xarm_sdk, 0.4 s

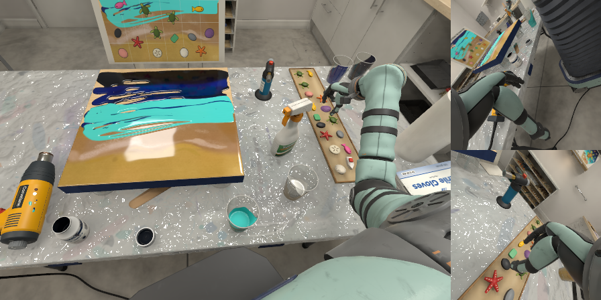R 440 -583 114, 0 1 -100, 97 -23 0, 28, tips 13 11 104, 13 67 105, 5 36 62. L 270 518 101, -7 -3 -100, -41 91 0, 81, tips 13 16 100, 18 -95 101, 3 -95 102. Base. Head -25 50. Camera 116 -32 613, 49 -27 -83, -42 -91 5
right.set_servo_cartesian([439.9, -583.1, 114.0, 179.9, -0.7, 76.8])
right.set_gripper_position(296)
right.move_thumb(12.7, 11.0, 104.4)
right.move_index(13.0, 67.1, 104.9)
right.move_middle(4.8, 36.3, 62.2)
left.set_servo_cartesian([270.2, 517.5, 101.0, -180.0, -4.3, -155.8])
left.set_gripper_position(850)
left.move_thumb(13.1, 16.2, 100.1)
left.move_index(17.7, -95.1, 101.0)
left.move_middle(3.4, -95.1, 102.5)
base.move(0.0, 0.0, 0.0)
head.move(-24.9, 50.1)

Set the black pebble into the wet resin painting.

right.set_servo_cartesian([438.3, -605.7, 57.6, 179.7, 0.0, 75.0])
right.move_thumb(12.7, 11.2, 104.5)
right.move_index(12.8, 66.5, 105.0)
right.move_middle(4.8, 36.3, 62.9)
left.set_servo_cartesian([270.5, 517.7, 100.9, -180.0, -4.3, -155.8])
left.move_thumb(12.8, 16.7, 99.8)
left.move_index(18.1, -95.0, 101.4)
head.move(-24.8, 50.0)
